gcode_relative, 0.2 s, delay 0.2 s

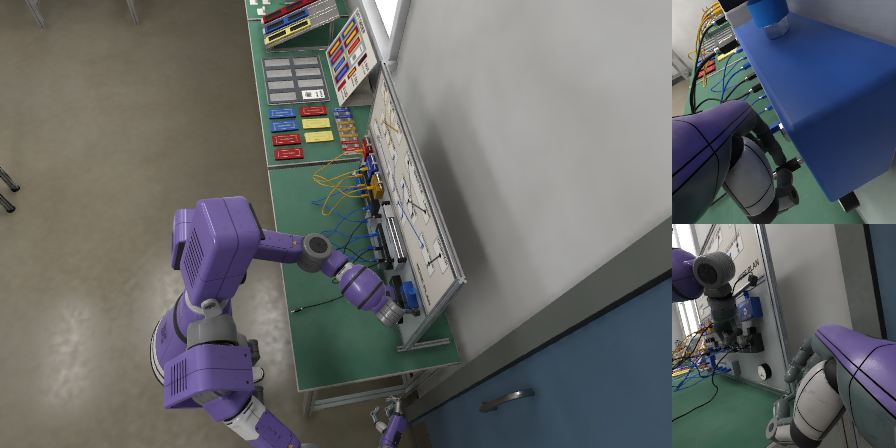R 475 -264 120, -10 86 -50, 80 37 47, 12, tips 18 28 106, 18 66 108, 6 43 74, -10 40 66. L 567 34 151, 17 -7 -98, -6 -100 6, 1, tips 18 -35 106, 19 -56 107, 6 -46 62, -10 -44 56. Base. Camera 167 -446 1576, 17 50 -85, 98 -19 8

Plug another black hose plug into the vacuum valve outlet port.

T1 G91 G1 X0.0 Y0.0 Z0.0 A0.0 B0.0 C0.0 S12.0
T2 G91 G1 X2.8 Y0.4 Z0.6 A0.0 B0.0 C0.0 S0.5
T2 M100 (thumb) -0.3 -5.2 -2.0
T2 M100 (index) 1.3 4.7 -2.8
